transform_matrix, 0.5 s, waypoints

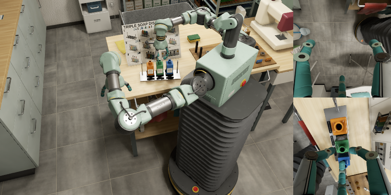R 520 -47 164, 2 2 -100, 20 -98 -1, 41, tips 0 -28 147, 25 14 147, -25 14 147. L 319 466 316, 0 0 -100, 0 -100 0, 142, tips 0 82 147, 71 -41 147, -71 -41 147. Base. Camera -417 913 1231, 51 -44 -74, -69 -72 -4
right matrix: 0.980 0.196 0.016 0.520 0.196 -0.981 0.017 -0.047 0.019 -0.013 -1.000 0.164; gripper: 0.041; thumb: 0.000 -0.028 0.147; index: 0.025 0.014 0.147; middle: -0.025 0.014 0.147
left matrix: 1.000 0.001 -0.001 0.319 0.001 -1.000 -0.001 0.466 -0.001 0.001 -1.000 0.316; gripper: 0.142; thumb: 0.000 0.082 0.147; index: 0.071 -0.041 0.147; middle: -0.071 -0.041 0.147
base: 0.000 0.000 0.000

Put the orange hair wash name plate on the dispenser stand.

right matrix: 0.981 0.195 0.014 0.521 0.195 -0.981 0.016 -0.047 0.017 -0.013 -1.000 0.165; thumb: 0.000 -0.029 0.147; index: 0.026 0.014 0.147
left matrix: 1.000 0.001 -0.002 0.320 0.001 -1.000 0.000 0.467 -0.002 0.000 -1.000 0.315
base: -0.001 -0.002 0.000
